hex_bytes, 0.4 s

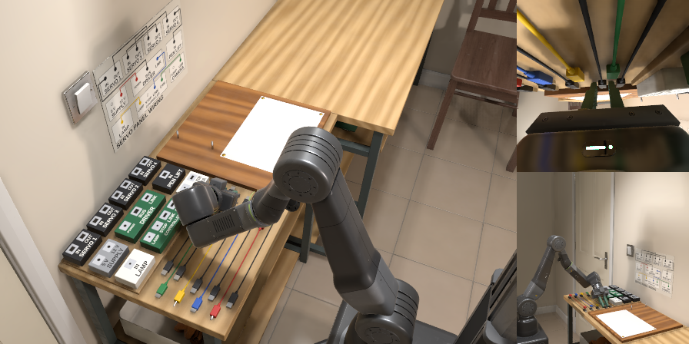R -72 1028 900, 31 64 70, -92 0 40, 20. Base. Camera 1045, 0 72 69, 100 -1 0

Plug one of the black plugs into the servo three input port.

800800800800800800FF2800800800
